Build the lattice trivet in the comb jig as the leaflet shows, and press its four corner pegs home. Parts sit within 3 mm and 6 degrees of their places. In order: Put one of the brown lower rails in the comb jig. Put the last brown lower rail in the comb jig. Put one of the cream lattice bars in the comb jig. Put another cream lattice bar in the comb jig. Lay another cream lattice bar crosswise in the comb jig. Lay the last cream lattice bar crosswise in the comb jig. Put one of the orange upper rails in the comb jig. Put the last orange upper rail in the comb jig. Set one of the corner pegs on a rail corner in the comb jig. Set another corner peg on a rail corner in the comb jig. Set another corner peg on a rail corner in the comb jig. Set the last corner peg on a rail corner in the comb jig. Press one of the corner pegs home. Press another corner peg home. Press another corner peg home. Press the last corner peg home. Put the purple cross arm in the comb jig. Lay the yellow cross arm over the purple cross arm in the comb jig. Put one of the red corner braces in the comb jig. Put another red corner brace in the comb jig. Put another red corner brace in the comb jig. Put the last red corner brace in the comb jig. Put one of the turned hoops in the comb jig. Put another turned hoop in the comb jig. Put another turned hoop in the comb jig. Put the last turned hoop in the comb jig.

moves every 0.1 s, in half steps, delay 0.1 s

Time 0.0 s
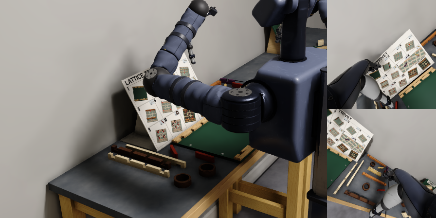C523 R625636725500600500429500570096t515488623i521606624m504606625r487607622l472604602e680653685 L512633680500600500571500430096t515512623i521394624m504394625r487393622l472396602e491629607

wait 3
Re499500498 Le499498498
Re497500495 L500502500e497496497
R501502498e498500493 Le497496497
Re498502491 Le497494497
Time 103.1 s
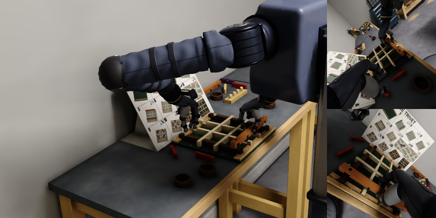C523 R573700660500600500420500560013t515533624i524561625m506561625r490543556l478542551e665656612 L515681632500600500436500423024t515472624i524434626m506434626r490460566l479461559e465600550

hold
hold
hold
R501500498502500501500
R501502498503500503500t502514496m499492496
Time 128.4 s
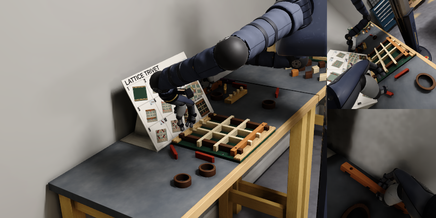C523 R543710798494600504421492560012t515534623i523561625m506561625r490540562l479540555e642665757 L512681635500600500437500423024t515472624i524434626m506434626r490460566l479461559e544597570

Rt502519493i499490496m500490495l500500498
R502496501t501517494i499491497m500491496r500501497l500501498
R502488501t501516494l500501498
R502474499
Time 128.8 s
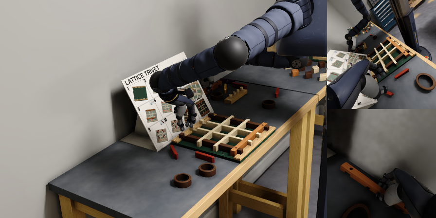C523 R543710798494600504421492560012t515533624i524561625m506560625r490540559l479540553e642665757 L512681635500600500437500423024t515472624i524434626m506434626r490460566l479461559e544597570

R502460499t501516495r500501499l500501499
R505452497t501518494
R508448494t502519493r500501499
R516454488t502520493m500491496r500501499
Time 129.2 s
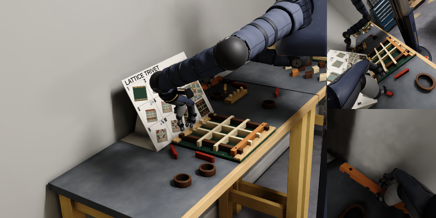C523 R544702798494600504421492560013t515532624i524561625m506560625r490541557l478542551e643664758 L512681635500600500437500423024t515472624i524434626m506434626r490460566l479461559e544597570

R529464479
R542478466r499501499
R554490455
R561496450
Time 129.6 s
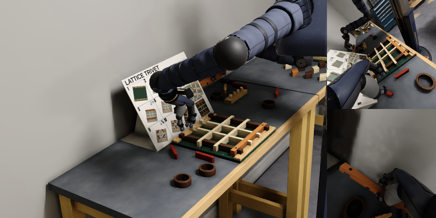C523 R550694793494600504421492560013t515533624i524561625m506560625r490542556l478542551e649664756 L512681635500600500437500423024t515472624i524434626m506434626r490460566l479461559e544597570

R564498447
R566500447
R564500447e573476462
R562500446e576466486
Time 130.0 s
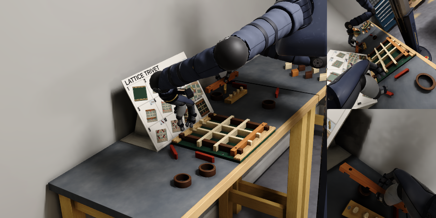C523 R564693781493600505421492560013t515533624i524561625m506560625r490543556l478542551e664661746 L512681635500600500437500423024t515472624i524434626m506434626r490460566l479461559e544597570

R558500445500498500500e573464483
R550502445e559468466
R538500444e546472477
R524498442e530480488
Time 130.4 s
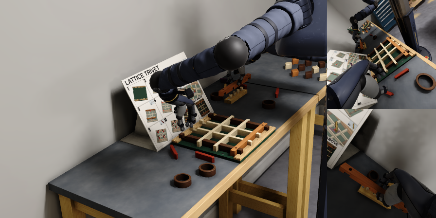C523 R577694770493600505420492560013t515533624i524561625m506560625r489543556l478542551e680654740 L512681635500600500437500423024t515472624i524434626m506434626r490460566l479461559e544597570

R507500442e514490495
R493500440e498502493
R479498440e480514497
R465498439e462526508
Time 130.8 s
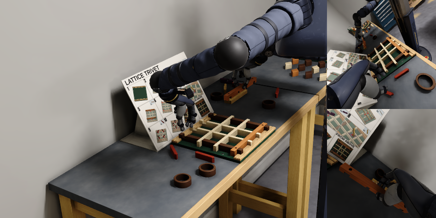C523 R580693756493600505420492560013t515533624i524561625m506560625r489543556l478542551e684651738 L512681635500600500437500423024t515472624i524434626m506434626r490460566l479461559e544597570

R455500438e446534514
R446500438e433538519
R445498437e424536521
R445500437e421534516
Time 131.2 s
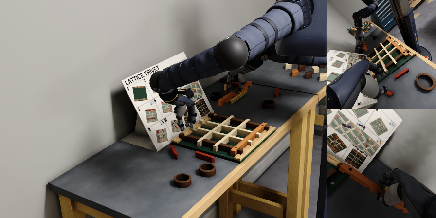C523 R570693742493600505420492560013t515533624i524561625m506560625r489543556l478542551e672658740 L512681635500600500437500423024t515472624i524434626m506434626r490460566l479461559e544597570

R446500438e415530516
R445498435e407526520
R443498435e401520521
R445500437e406516501
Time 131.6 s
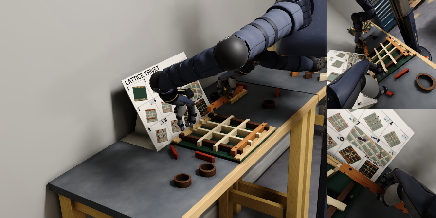C523 R558693728493600505420492560013t515533624i524561625m506560625r489543556l478542551e653665744 L512681635500600500437500423024t515472624i524434626m506434626r490460566l479461559e544597570

R446500438e423512471
R445498435e435506449
R446496433e439500444
R447496434e439498450
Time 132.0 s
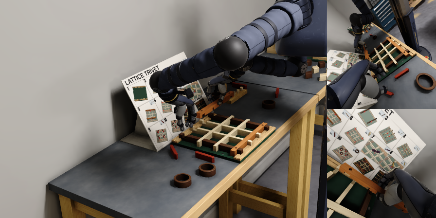C523 R546693714494600505420492560013t515533624i524561625m506560625r489543556l478542551e635668739 L512681635500600500437500423024t515472624i524434626m506434626r490460566l479461559e544597570

R447498436e424494473
R448500440e414488495
R452502448e415482500
R463508459e433482503
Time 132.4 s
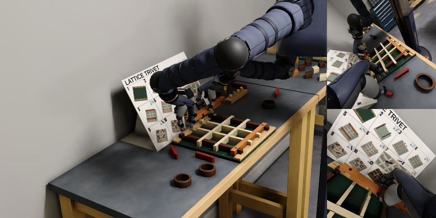C523 R534693699493600505420492560013t515533624i524561625m506560625r489543556l478542551e618666732 L512681635500600500437500423024t515472624i524434626m506434626r490460566l479461559e544597570

R480516474e456488509
R492522490e475494514
R499522498e488496515
R501518502e492496514
